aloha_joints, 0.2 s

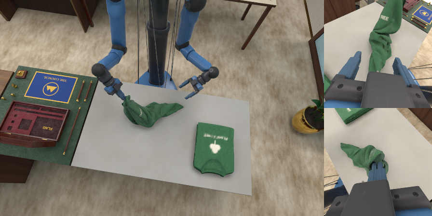R joints 5 10 115 37 -104 -53, 523 -125 336, 29 56 -77, 89 -45 2, 2. L joints 42 -11 117 59 -107 -82, 391 247 272, 44 -70 -56, -85 -53 0, 80. Torso joints 803. Base. Camera 997 134 1396, -39 -1 -92, -13 99 4
[0.727, -0.190, 2.042, 1.025, -1.860, -1.424, 0.85, 0.091, 0.171, 2.014, 0.648, -1.821, -0.920, 0.02, 0.803, 0.000, 0.000, 0.000]

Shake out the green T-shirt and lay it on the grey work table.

[0.736, -0.203, 2.093, 1.069, -1.854, -1.360, 0.85, 0.105, 0.180, 2.098, 0.728, -1.808, -0.799, 0.00, 0.803, 0.000, 0.000, 0.000]
